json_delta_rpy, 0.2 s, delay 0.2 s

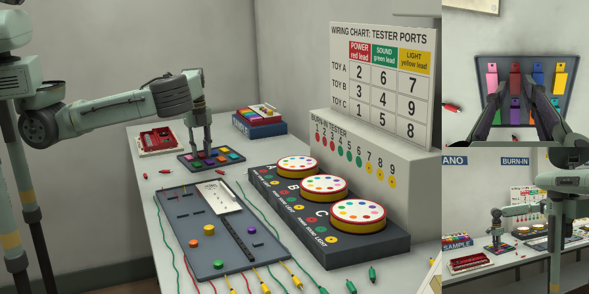R 663 190 30, 0 0 -100, 99 14 0, 31. Base. Camera 420 -1267 522, 20 93 -31, 97 -24 -9

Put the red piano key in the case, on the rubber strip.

{"arm": {"grip": 0.14}}
